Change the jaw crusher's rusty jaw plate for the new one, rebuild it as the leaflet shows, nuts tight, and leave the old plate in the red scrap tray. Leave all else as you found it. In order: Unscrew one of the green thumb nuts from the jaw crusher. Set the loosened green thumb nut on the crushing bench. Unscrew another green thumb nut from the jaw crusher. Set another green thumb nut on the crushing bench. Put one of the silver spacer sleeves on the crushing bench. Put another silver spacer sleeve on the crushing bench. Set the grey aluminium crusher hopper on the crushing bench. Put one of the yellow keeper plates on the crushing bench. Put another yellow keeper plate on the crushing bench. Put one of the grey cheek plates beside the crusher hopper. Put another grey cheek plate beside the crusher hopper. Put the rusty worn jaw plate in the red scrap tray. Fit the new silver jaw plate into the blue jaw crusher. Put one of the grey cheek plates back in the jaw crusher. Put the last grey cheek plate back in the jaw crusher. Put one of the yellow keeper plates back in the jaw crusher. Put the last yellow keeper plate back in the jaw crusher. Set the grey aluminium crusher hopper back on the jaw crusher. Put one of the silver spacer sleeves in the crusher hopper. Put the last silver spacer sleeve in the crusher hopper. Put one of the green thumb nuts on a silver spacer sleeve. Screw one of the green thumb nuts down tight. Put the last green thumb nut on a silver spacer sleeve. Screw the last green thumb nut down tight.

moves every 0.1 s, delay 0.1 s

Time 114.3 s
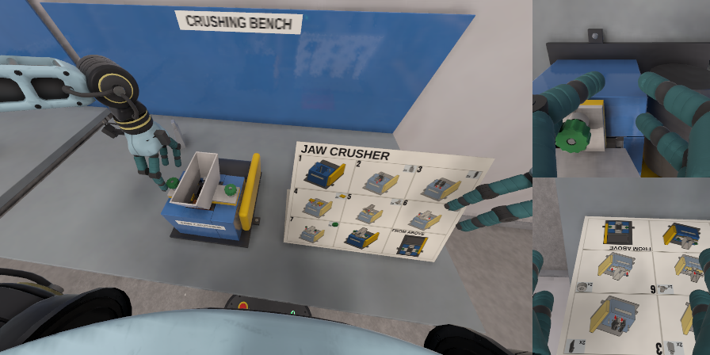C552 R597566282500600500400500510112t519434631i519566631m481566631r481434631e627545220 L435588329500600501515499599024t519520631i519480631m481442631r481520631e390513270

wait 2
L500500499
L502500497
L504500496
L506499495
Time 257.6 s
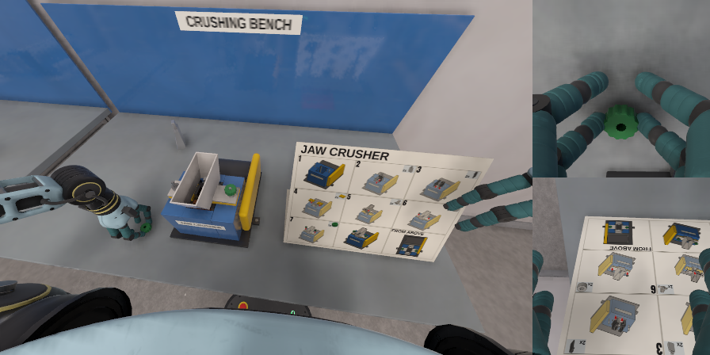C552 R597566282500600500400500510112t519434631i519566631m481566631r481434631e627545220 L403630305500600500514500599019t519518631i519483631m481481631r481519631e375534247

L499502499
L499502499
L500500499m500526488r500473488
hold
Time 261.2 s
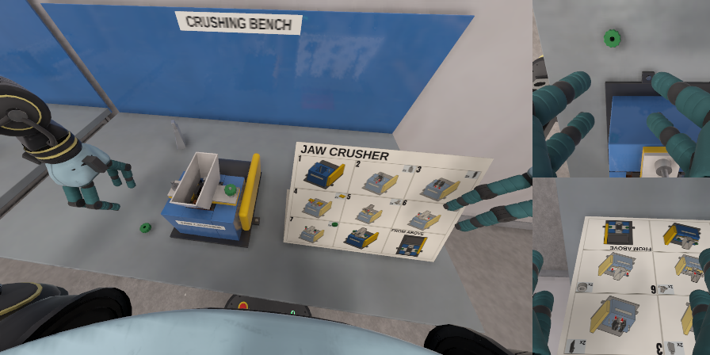C552 R597566282500600500400500510112t519434631i519566631m481566631r481434631e627545221 L415582309499600501514499599045t519530631i519470631m481470631r481530631e377525243

L541466507e499508539
L545472506
L551479504
L557486501
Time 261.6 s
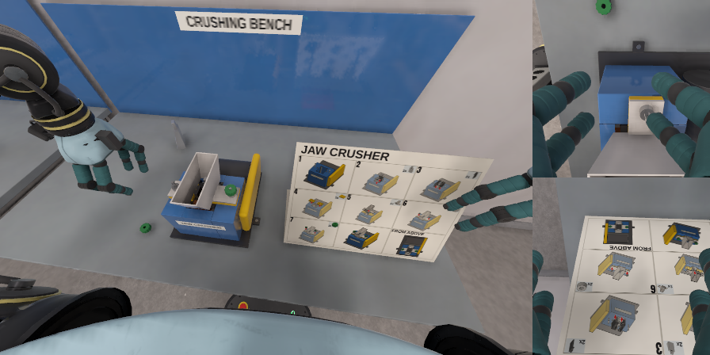C552 R597566282500600500400500510112t519434631i519566631m481566631r481434631e627545220 L430573311498600500514500599045t519530631i519470631m481470631r481530631e380521254

L559492500
L558496500
L556499501
L555499501
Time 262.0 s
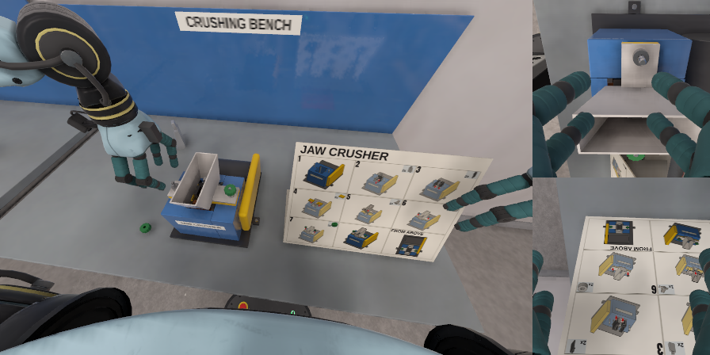C552 R597566282500600500400500510112t519434631i519566631m481566631r481434631e626545220 L449570311498600500514500599045t519530631i519470631m481470631r481530631e392505262

L556499501e532484531
L556499501e528495537
L557500500e525504542
L554503499e526507543
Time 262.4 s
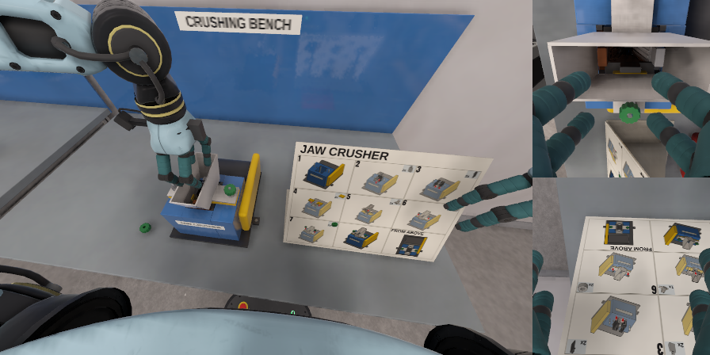C552 R597566282500600500400500510112t519434631i519566631m481566631r481434631e626545220 L467570312498600500514500599045t519530631i519470631m481470631r481530631e404500273

L551510499e526511542
L541519499e521516539
L527529500e511524535
L513532500e502526528
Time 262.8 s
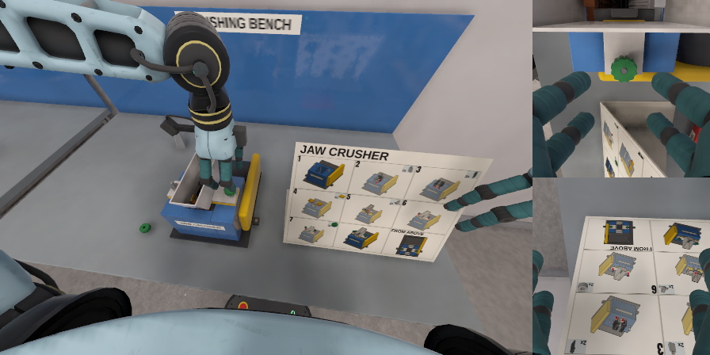C552 R597566282500600500400500510112t519434631i519566631m481566631r481434631e626545220 L482575311498600500514500599045t519530631i519470631m481470631r481530631e412504286

L503528500e496524520
L499519500
L498510500
L499504500501500499500
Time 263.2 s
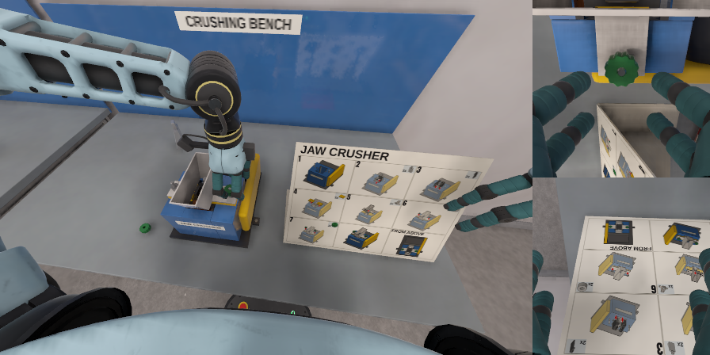C552 R597566282500600500400500510112t519434631i519566631m481566631r481434631e626545220 L483583311500600500514500599045t519530631i519470631m481470631r481530631e411510291

hold
hold
hold
hold
L499501498500506500500t500499500i500501500m500501500r500499500
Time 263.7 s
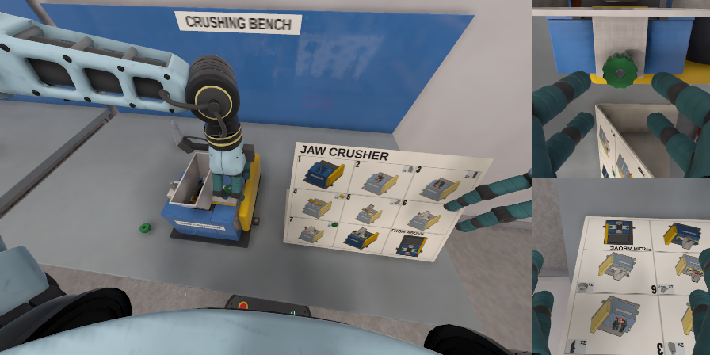C552 R597566282500600500400500510112t519434631i519566631m481566631r481434631e626545220 L483583312500600501514499599045t519530631i519470631m481470631r481530631e411511291

L498502497500512500500t500495499i500507499m500508499r500492499
L498504496500517500500t500499500i500501500m500501500r500499500
L497505495500520500500t500493499i500510498m500510498r500490498e496508504
L497506495500522500500t500501500i500499500m500498500r500502500
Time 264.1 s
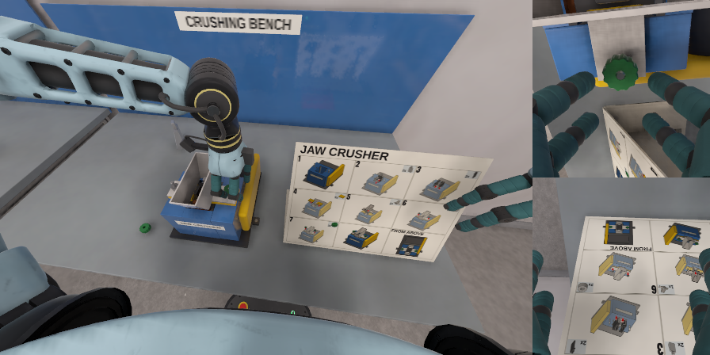C552 R597566282500600500400500510112t519434631i519566631m481566631r481434631e626545220 L482584311500600501530499595038t519527631i519474631m481474631r481525631e410512292

L497506495500523500500
L497507495500523500500i500496501
L497507496500522500500
L498506497500520500500
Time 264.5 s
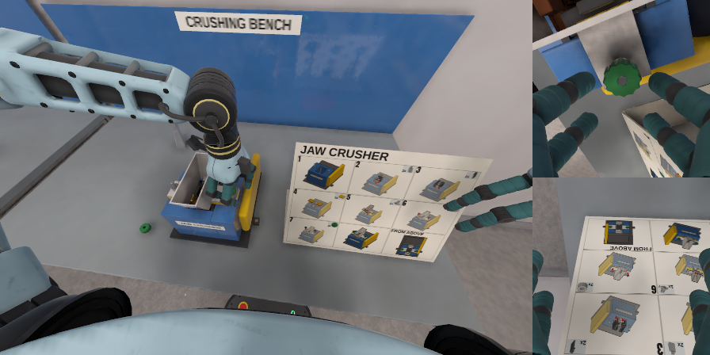C552 R597566282500600500400500510112t519434631i519566631m481566631r481434631e626545220 L482587309500600500554500584040t519528631i519473631m481472631r481527631e409514293

L498505498500518500500r500501500
L498504498500516499500e497507503
L498503498500513499500
L498502498500509500500
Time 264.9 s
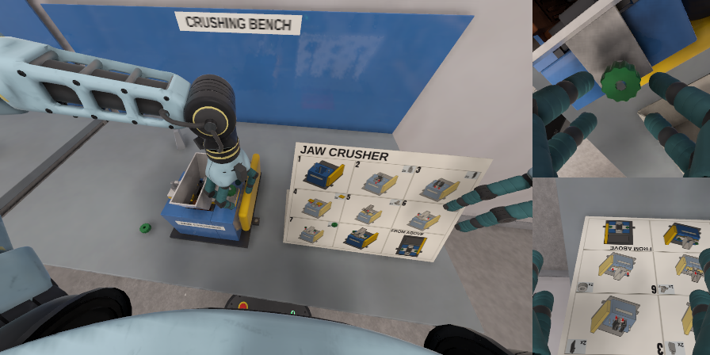C552 R597566282500600500400500510112t519434631i519566631m481566631r481434631e626545220 L481589309501600500569499572040t519528631i519472631m481472631r481528631e408516294

L499501498
hold
hold
hold
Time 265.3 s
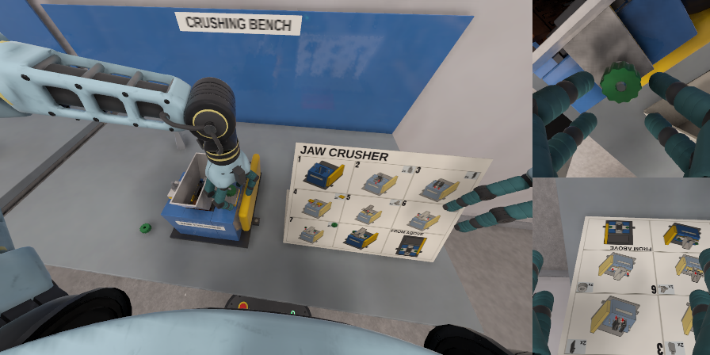C552 R597567282500600500400500510112t519434631i519566631m481566631r481434631e626545220 L481589309500600500572500569040t519528631i519472631m481472631r481528631e408516294

hold
Lt500489500i500512500m500511500r500488500
hold
Lt500490500m500511500
Lt500496499i500508497m500507498r500493498
Lt500489495i500521491m500516493r500484493
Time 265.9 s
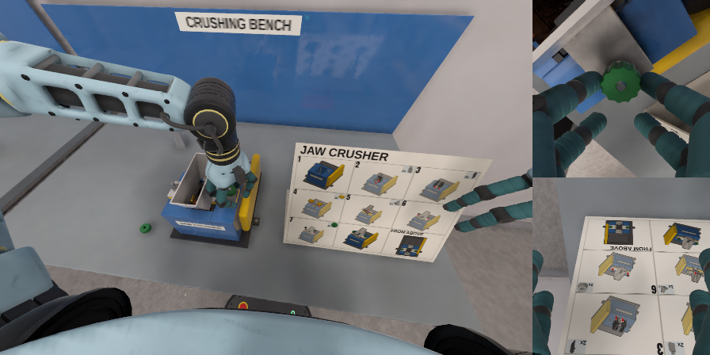C552 R597567282500600500400500510112t519434631i519566631m481566631r481434631e626545220 L481589309500600500572500569026t519520632i519479632m481482631r481517631e408516294

Lt500481491i500531484m500525487r500475486
hold
Lt500478491i500533483m500516491r500484491
hold
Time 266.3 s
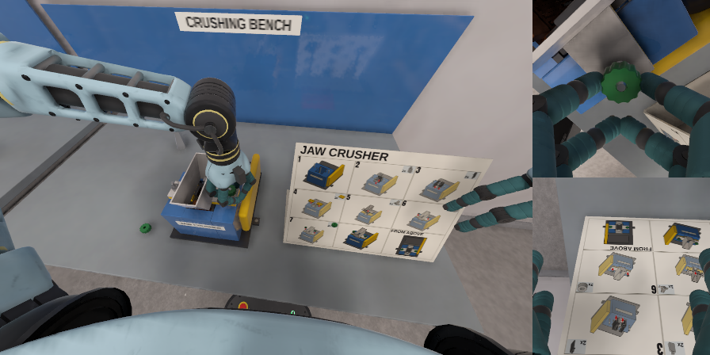C552 R597567282500600500400500510112t519434631i519566631m481566631r481434631e626545220 L481589309500600500572500569023t519519630i519480631m481494626r481505625e408516294

hold
L499499499500498500500
L499499499500496500500
L499499500501493500500
L499499500501492500500
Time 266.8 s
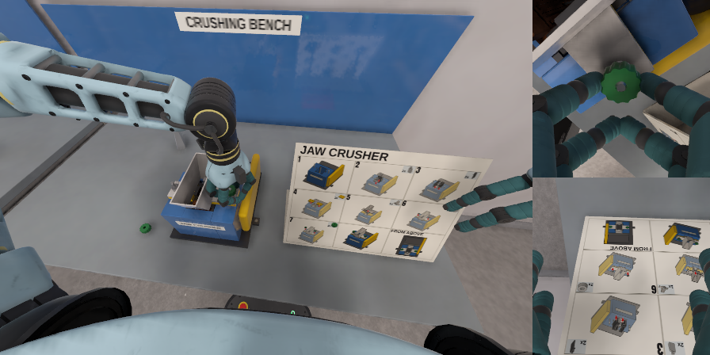C552 R597567282500600500400500510112t519434631i519566631m481566631r481434631e626545220 L481589309500600500570500571022t519519630i519481631m481494626r481505626e408516294

L499499500501493500500
L499499499500495500500
hold
hold
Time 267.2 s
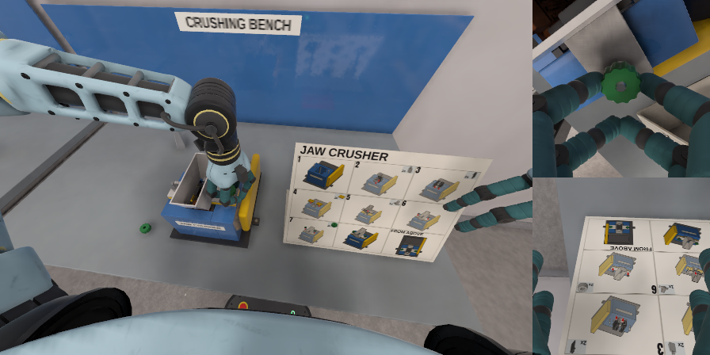C552 R597567282500600500400500510112t519434631i519566631m481566631r481434631e626545220 L482589309500600500565500576022t518519630i519481631m481494626r481505626e409516294

hold
L499499500500496500500
L499499500500492499500
L499500501500489499500
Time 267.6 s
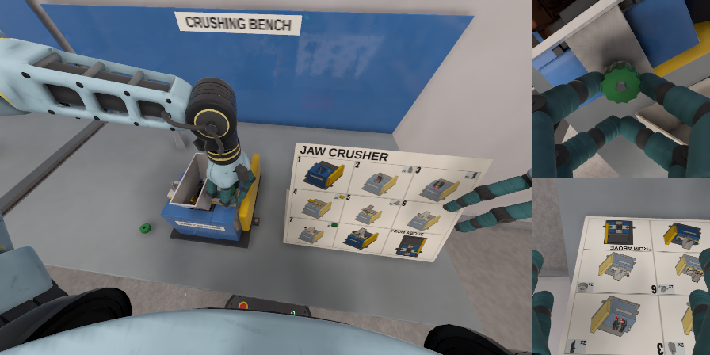C552 R597567281500600500400500510112t519434631i519566631m481566631r481434631e626545220 L482589309500600500562500579022t518519630i519481631m481494626r481505626e409515294

L500500501501489500500e501501500
L499500500501492500500
L499500500
hold
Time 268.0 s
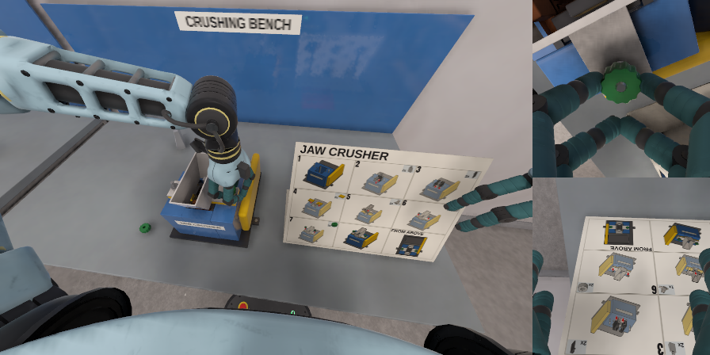C552 R597566282500600500400500510112t519434631i519566631m481566631r481434631e626545220 L482589310500600501554499584022t518519630i519481631m481494626r481505626e409515294

hold
L499500500500492500500
L500500501500485500500
L500500502500479500500
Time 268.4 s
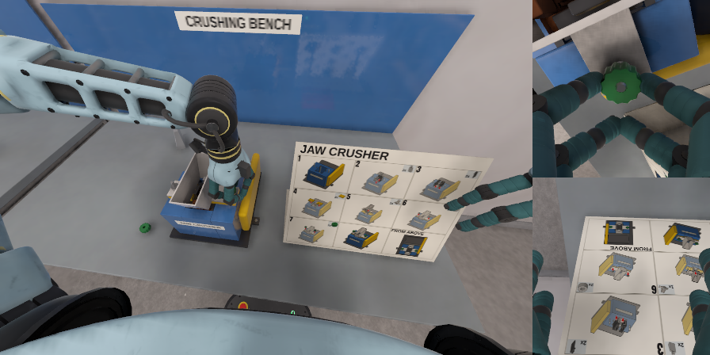C552 R597566282500600500400500510112t519434631i519566631m481566631r481434631e626545220 L482589310500600501547499588022t518519630i519481631m481494626r481505626e410514294

L500499503500477500500
L500499503500477500500
L500500503500477500500e503497500
L499500503500477500500
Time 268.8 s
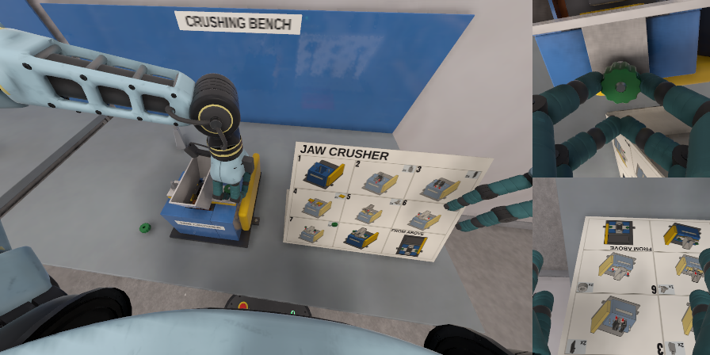C552 R597566282500600500400500510112t519434631i519566631m481566631r481434631e626545220 L483589311500600500523500597022t518519630i519481631m481494626r481505626e411513293

L499500503500477500500
L499500503501477500500
L499500503501477500500
L499500503501477499500e502497499
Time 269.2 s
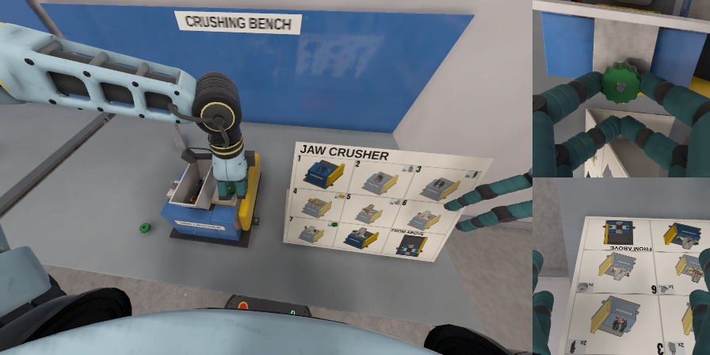C552 R597566282500600500400500510112t519434631i519566631m481566631r481434631e626545220 L483589312500600500496499600022t518519630i519481631m481494626r481505626e412511293

L498500503500477499500
L498500503500477500500
L498500503500477500500e500502502
L497500503500477500500e497507503
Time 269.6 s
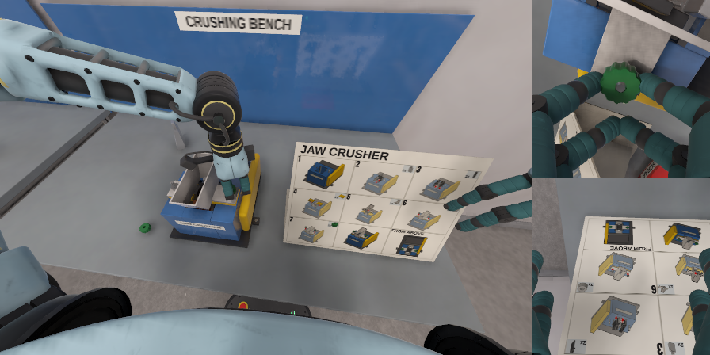C552 R597566282500600500400500510112t519434631i519566631m481566631r481434631e626545220 L483589314500600500469500595022t518519630i519481631m481494626r481505626e413510293

L497499503500478500500
L497499502500484500500
hold
hold
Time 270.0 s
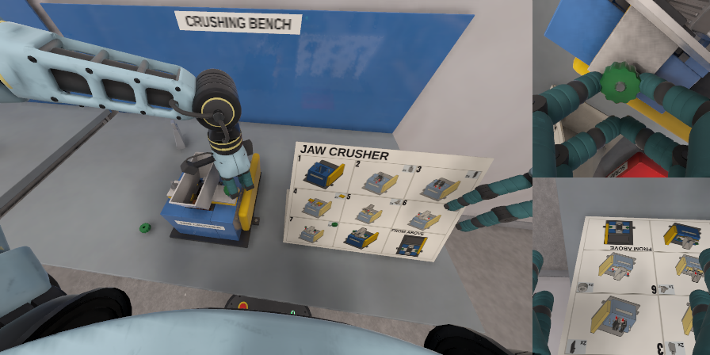C552 R597566282500600500400500510112t519434631i519566631m481566631r481434631e626545220 L482589315500600500451500587022t518518630i519480631m481494626r481505626e412511293

L499500499
L499500499501500500500
hold
hold
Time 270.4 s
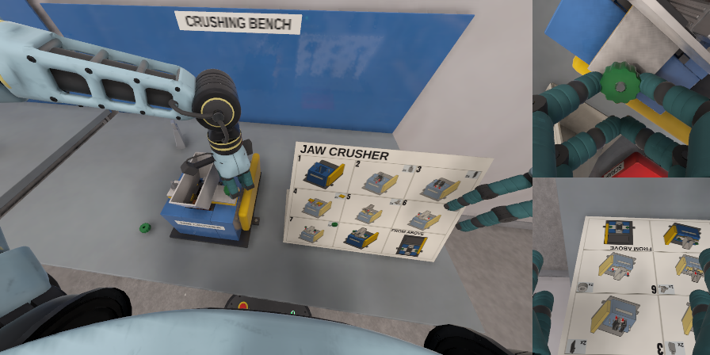C552 R597566282500600500400500510112t519434631i519566631m481566631r481434631e626545220 L482589315500600501450499587022t518518630i519480631m481494626r481505626e412511293

hold
L500499497500515500500t500490496i500518493m500508496r500492496e498505503
L501499494500530500500t500499500i500499500m500499500r500499500
L501500492500541500500t500502500i500498500m500498500r500502500
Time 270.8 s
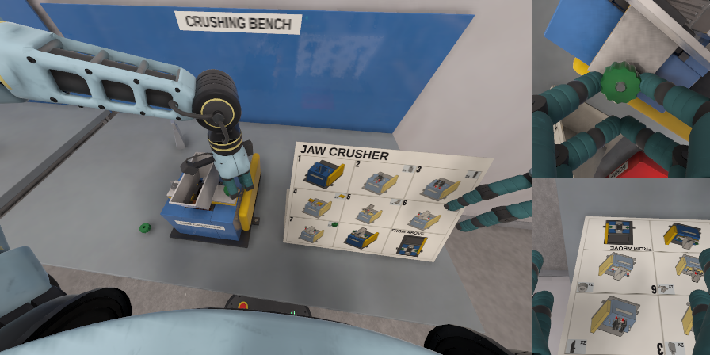C552 R597566282500600500400500510112t519434631i519566631m481566631r481434631e626545220 L482589314500600501463499593024t518519630i519480631m481493626r481505626e412512293

L501500491500545500500t500504500i500496500m500496500r500504500e496509504
L500500491500546500500t500508500i500492500m500488502r500514502
L499500491500546500500t500509501m500485504r500516504
L498500492500546500500i500496500m500485504r500516504e494510503
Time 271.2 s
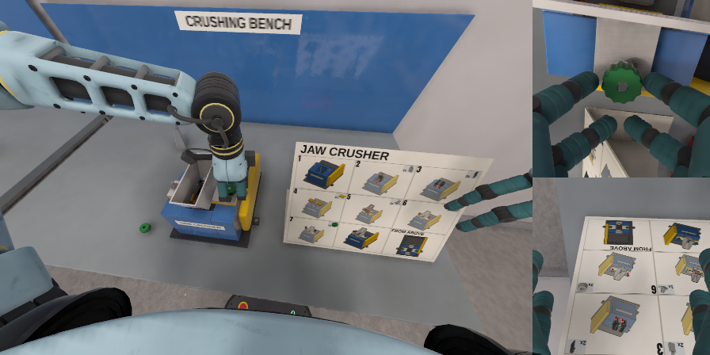C552 R597566282500600500400500510112t519434631i519566631m481566631r481434631e626545220 L483589311500600501514499599038t519527631i519473631m481484628r481516628e410515294

L497499492500546500500t500501500m500489503r500511503
L495499493500546500500
L495498494500544499500m500496501r500504501
L496499495500531500500t500499500
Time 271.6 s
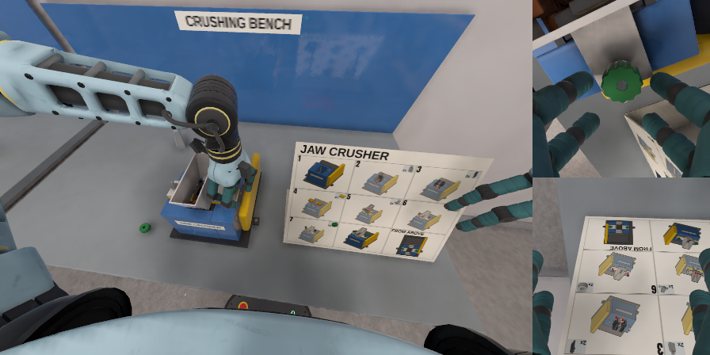C552 R597566282500600500400500510112t519434631i519566631m481566631r481434631e626545220 L482588309500600501563499578041t519528631i519472631m481473631r481526631e408517294

L497499497500517500500
Lr500501500e498504502
hold
L499500499
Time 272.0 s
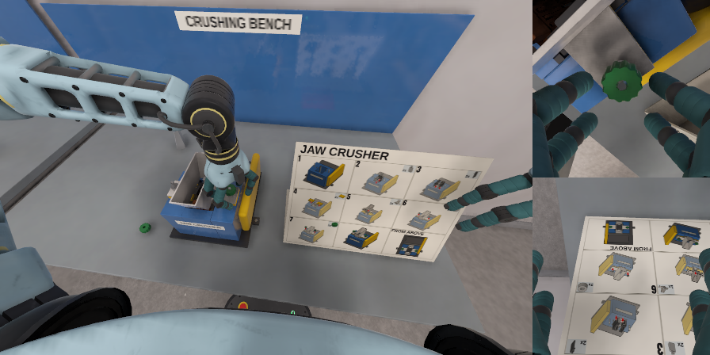C552 R597566282500600500400500510112t519434631i519566631m481566631r481434631e626545220 L481588309500600500574499568041t519528631i519472631m481473631r481528631e407519295

hold
hold
Lt500490500i500511500m500505500r500495500
hold
Lt500495500i500505500m500505500r500495500
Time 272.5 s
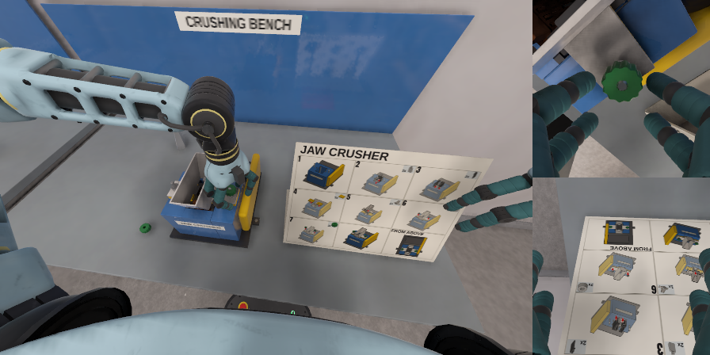C552 R597566282500600500400500510112t519434631i519566631m481566631r481434631e626545220 L481589309500600501573499568028t519522631i519478631m481475631r481525631e407519295

Lt500501500i500501500m500505500r500495500
Lm500505500r500495500
Lt500498499i500503499m500501499r500499499
Lt500485495i500522492m500519493r500481493
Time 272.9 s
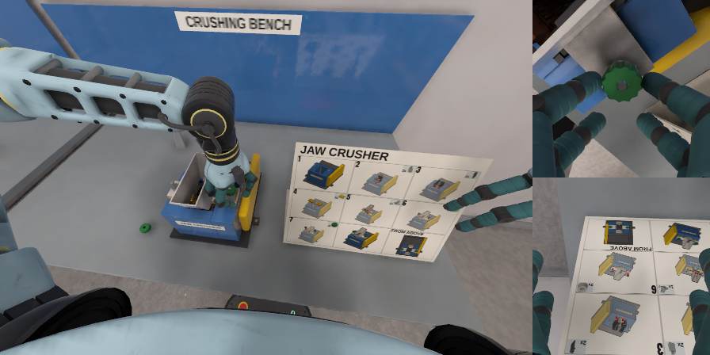C552 R597566282500600500400500510112t519434631i519566631m481566631r481434631e626545220 L481589309500600501573499568028t519522631i519478631m481480631r481520631e407519295

Lt500473488i500539479m500535480r500465480
Lt500466481i500547466m500542469r500457469
Lt500469484i500544470m500527480r500473480
L500499500500492500500t500472486i500541474m500523485r500477485
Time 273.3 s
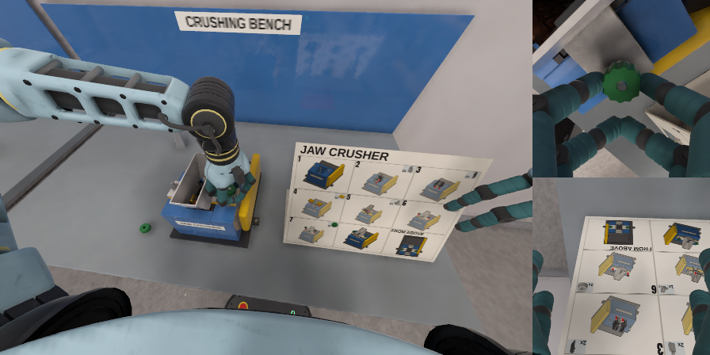C552 R597566282500600500400500510112t519434631i519566631m481566631r481434631e626545220 L481589309500600500573500568022t518519630i519481631m481495625r481505625e407519295

L501500502500477500500t500475489i500538478m500519488r500480488
L502500504500464500500t500476490i500535480m500517490r500482490
L502500506500456500500t500478491i500534482m500516491r500484491e506493499
L502499506500454500500t500479492i500532483m500514492r500486492
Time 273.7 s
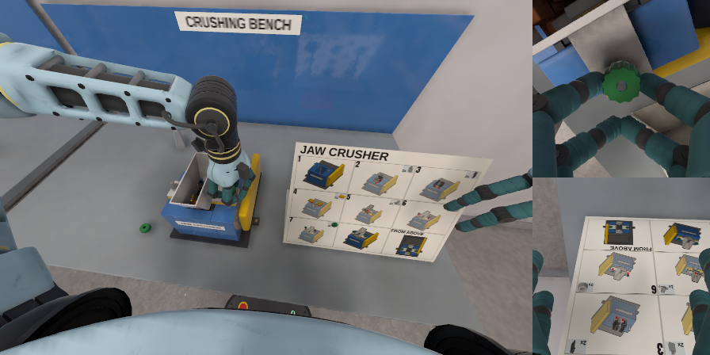C552 R597566282500600500400500510112t519434631i519566631m481566631r481434631e626545220 L482589310500600500547500588022t518519630i519481631m481495626r481505626e409517295

L501499506501453500500t500480492i500531485m500513493r500487493e505494499
L500499507501453499500t500481493i500530486m500512494r500488494
L499499507501453499500i500529486m500511494r500489494
L498499507500453500500t500482494i500528487m500511495
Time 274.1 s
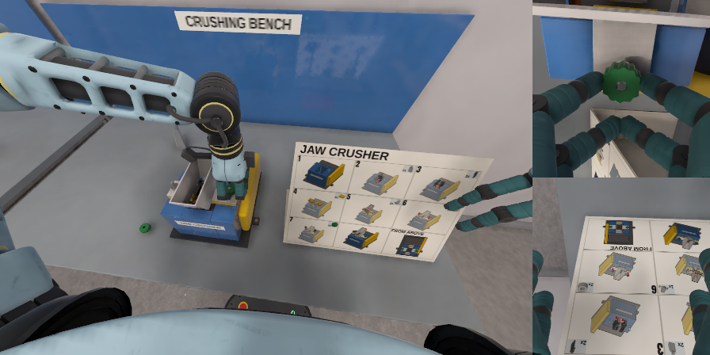C552 R597566282500600500400500510112t519434631i519566631m481566631r481434631e626545220 L483588312500600500494500600023t518519630i519481631m481494626r481505626e411514294

L497500507500454500500i500527488m500510495r500490495e504493498
L497500506500462500500t500483494i500526488m500509495r500491495
L498500504500476500500t500485495i500524490m500507497r500493497
Lt500486496i500523491m500505498r500495498
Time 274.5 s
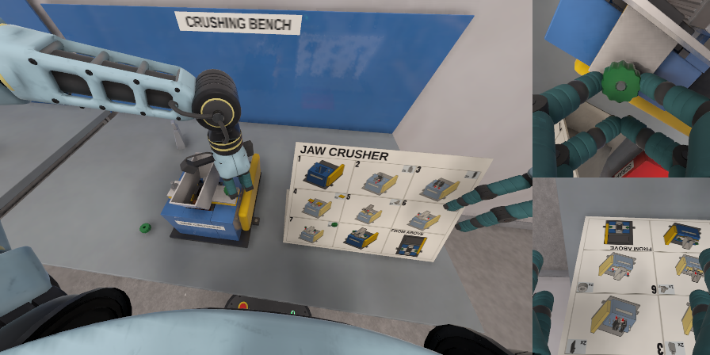C552 R597566282500600500400500510112t519434631i519566631m481566631r481434631e626545220 L482589315500600500451500587023t518519630i519480631m481494626r481506626e412512293

Lt500487496i500521491m500504498r500496498
Lt500488496i500520492m500503498r500497498
Lt500490497i500518494m500501500r500499500
L499500499501503500500t500493498i500513496m500501500r500501500
L500500497501516500500t500498499i500505499m500501500r500499500
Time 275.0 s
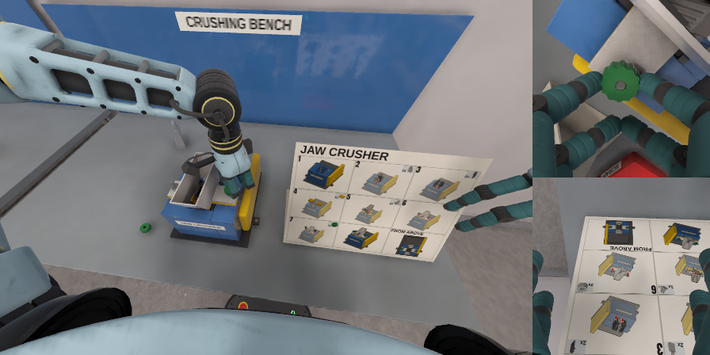C552 R597566282500600500400500510112t519434631i519566631m481566631r481434631e626545220 L482589315500600500449500586024t518519631i519480632m481493627r481507627e412512293

L501500495500530500500t500501500i500499500m500499500r500501500
L501500493500541500500t500503500i500497500m500497500r500502500e497509504
L501500492500545500500t500505500i500495500m500495500r500504500
L499500491500547500500t500510500i500491499m500485502r500515502
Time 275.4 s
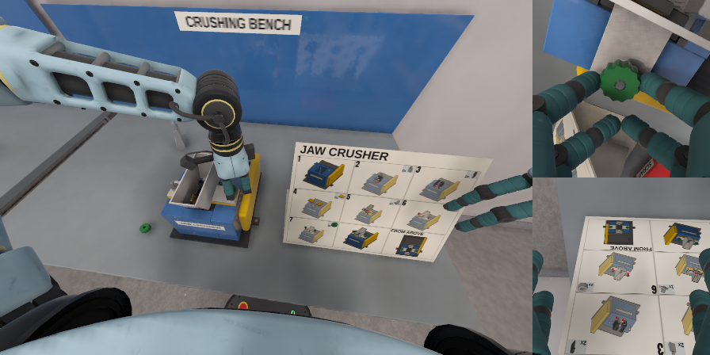C552 R597566282500600500400500510112t519434631i519566631m481566631r481434631e626545220 L483588313500600500486499599030t518522631i519477632m481491627r481509627e411514294

L499499491500547499500t500506500i500495499m500484503r500516503e494510503
L498500492500547499500m500486503r500514503
L497500492500547500500m500491502r500509502
L496501492500547500500e493510502
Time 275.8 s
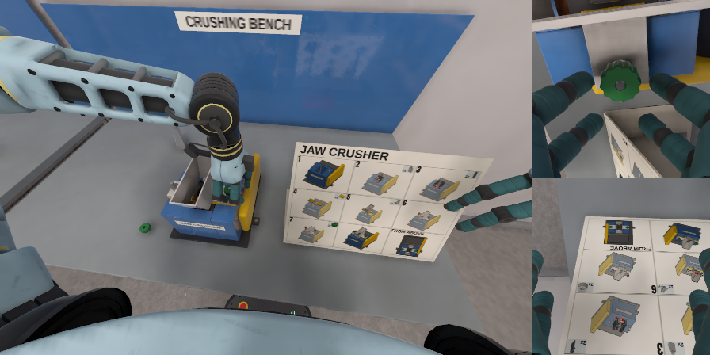C552 R597566282500600500400500510112t519434631i519566631m481566631r481434631e626545220 L483589310500600500540500592041t518528631i519472631m481475630r481525630e409516295

L495500493500544500500m500497501r500503501
L496500495500531500500
L497500497500517500500
Lr500501500
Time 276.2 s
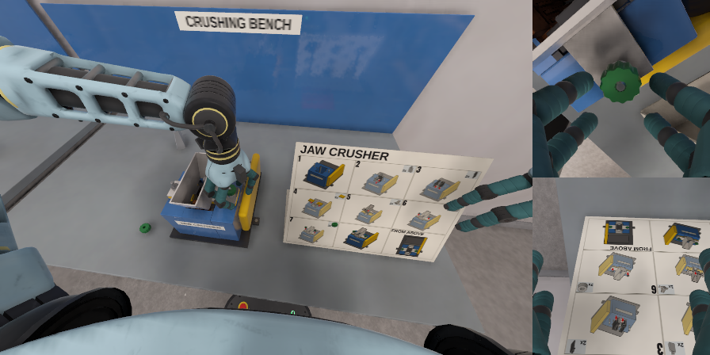C552 R597566282500600500400500510112t519434631i519566631m481566631r481434631e626545220 L481589309500600500572500569041t518528631i519472631m481472631r481527631e408519295

hold
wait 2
Lt500489500i500511500m500510500r500490500
Lt500492498i500512497m500513497r500487497
Lt500497500i500503500m500504500r500496500
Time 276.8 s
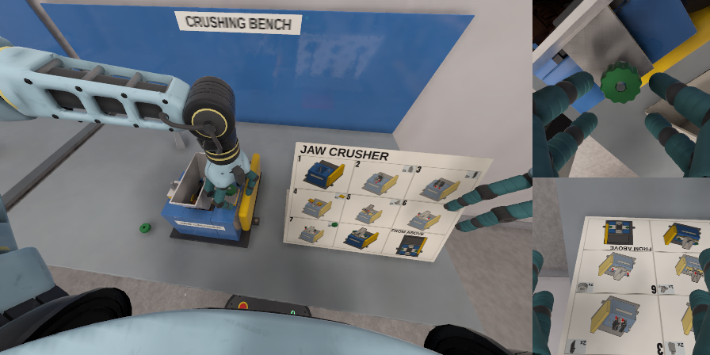C552 R597566282500600500400500510112t519434631i519566631m481566631r481434631e626545220 L481589309500600500573500568031t518523631i519476631m481476631r481524631e408519295

Lt500501500i500499500m500504500r500496500
L500500500500492500500t500487496i500519494m500517494r500483494
L501500502500477500500t500474488i500538480m500535480r500465480e503498500
L502500504500464500500t500467482i500546468m500542469r500458469
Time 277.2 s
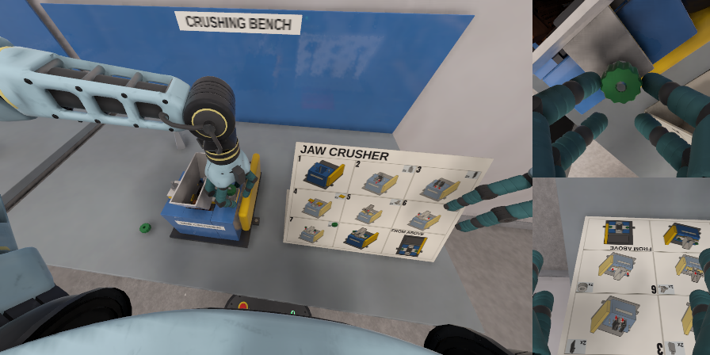C552 R597566282500600500400500510112t519434631i519566631m481566631r481434631e626545220 L481589309500600500570500571024t518520630i519480630m481489628r481511628e408518295

L502499506500457500500t500470484i500543470m500528478r500472478
L501498507501454500500t501471486i500542473m500526482r500474482e505492499
L500498506501453500500t501473487i500540475m500524483r500476484
L499498506501453500500t501475488i500539477m500523485r500477485
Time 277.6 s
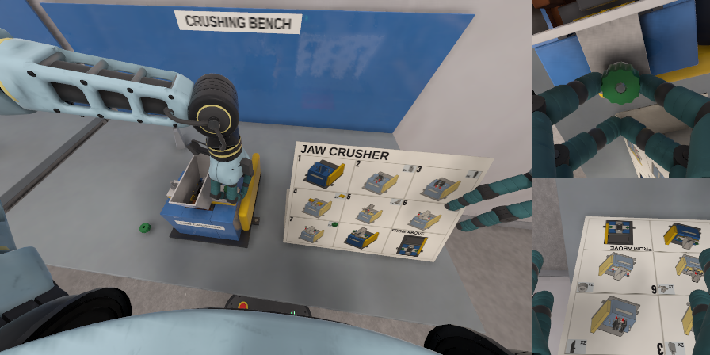C552 R597566282500600500400500510112t519434631i519566631m481566631r481434631e626545220 L482589311500600500528500596022t518518629i519481630m481495625r481505625e410516295

L498498506500453500500t500476489i500537478m500521486r500479486e504492498
L498498506500453500500t500477490i500536480m500520488r500480488
L497498506501453500500i500535481m500519488r500481488
L497498504501462500500t500478491i500534482m500519489r500482489
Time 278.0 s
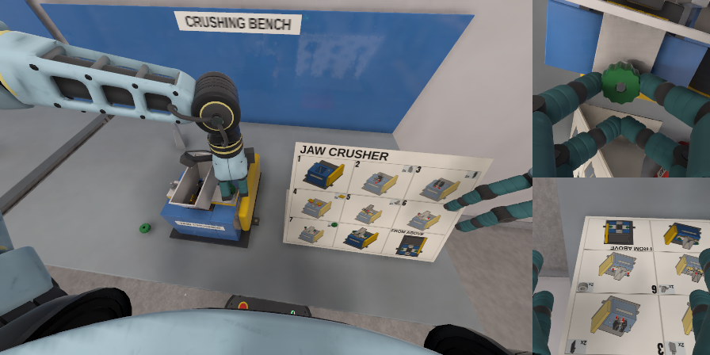C552 R597566282500600500400500510112t519434631i519566631m481566631r481434631e626545220 L482589313500600500474500597022t518518629i519481630m481495626r481505626e411513293

L498498502501476500500m500518489e502497498
Lt500479492i500533483m500517490r500483490
Li500532484r500484491
Lt500480492i500531485m500516491
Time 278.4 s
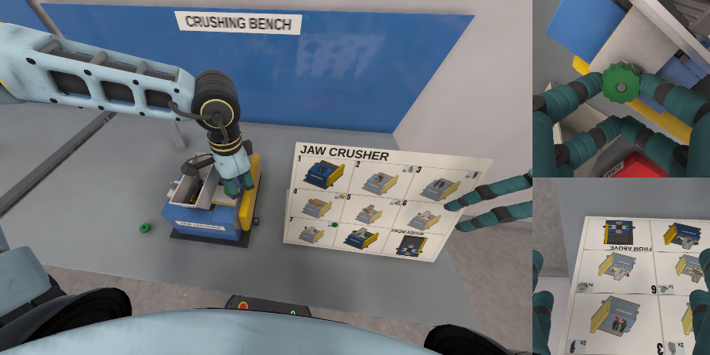C552 R597566281500600500400500510112t519434631i519566631m481566631r481434631e626545220 L482589314500600501449499586022t518519630i519481630m481495626r481505626e412512293

Lt501481492i500530486m500514492r500486492
Lt501482493i500528487m500513493r500488493
Lt500483494i500526488m500511494r500489494
Lt500484494i500525489m500510495r500490495
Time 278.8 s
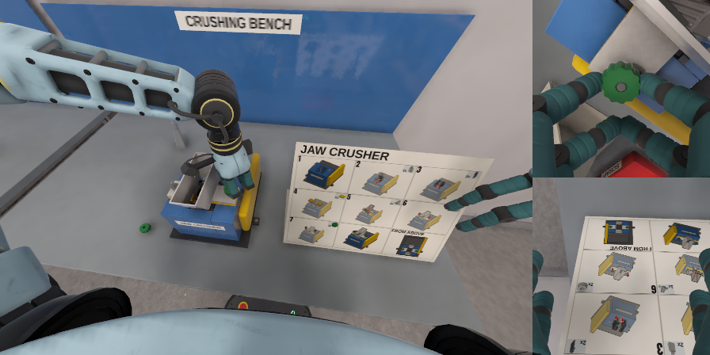C552 R597566281500600500400500510112t519434631i519566631m481566631r481434631e626545220 L482589314500600501449499586022t519519630i519481630m481495626r481505626e412512293

Lr500491495
L499498499t500485495i500524490m500509496r500491496
Li500523490r500492496
Lt500486495m500508496
Li500522491m500507496r500493497
Lt500487496i500521492m500506497r500494498
L499499498500502500500t500490497i500516494m500504498r500496498
L500498496500515500500t500497499i500505498m500502499r500498499
L501498494500530500500t500501500i500499500m500499500r500501500
L501499492500541500500t500503500i500497500m500497500r500503500e497508504
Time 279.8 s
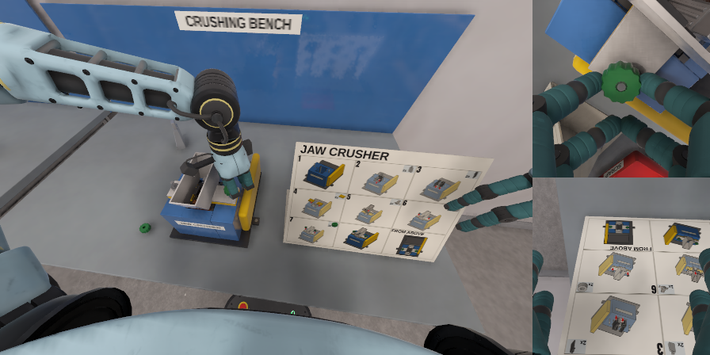C552 R597566281500600500400500510112t519434631i519566631m481566631r481434631e626545220 L482588314500600501457499590025t518520631i519479631m481494627r481507627e411512293

L500500491500545500500t500504500i500495500m500495500r500505500
L499500491500546500500t500509500i500491500m500485503r500515503
L499500492500546500500t500509500i500494500m500483503r500516503e496509504
L498500492500547500500t500504500i500497500m500485503r500514503
